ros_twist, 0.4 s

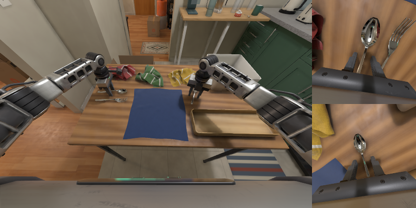R 520 -227 865, 0 0 -100, -38 -93 0, 40. L 551 275 862, 1 0 -100, -100 -2 -1, 40. Base. Head 0 54. Camera 113 0 1338, 58 0 -81, 0 -100 0

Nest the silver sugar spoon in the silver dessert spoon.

right_twist: {linear: {x: 0.000, y: 0.000, z: -0.003}, angular: {x: 0.00, y: 0.00, z: 0.00}}
right_gripper: {position: 0.035}
left_twist: {linear: {x: 0.001, y: 0.000, z: 0.001}, angular: {x: 0.00, y: 0.00, z: 0.00}}
left_gripper: {position: 0.035}
cmd_vel: {linear: {x: 0.000, y: 0.000}, angular: {z: 0.000}}
head: {pan: 0.00, tilt: 0.00}
